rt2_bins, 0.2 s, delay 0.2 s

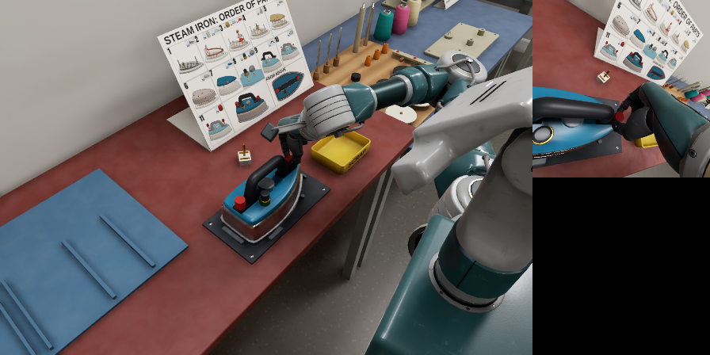R 419 -246 103, -1 -1 -100, 83 -55 -1, 6, tips 16 32 124, 16 61 125, 7 45 62, -10 43 56, -22 41 51. Base. Camera 113 308 707, 38 -57 -72, -83 -56 0

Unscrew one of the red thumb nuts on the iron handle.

0 128 128 128 128 127 173 255 128 128 128 128 128 128 128 128 128 128 128 128 128 128 128 128 128 128
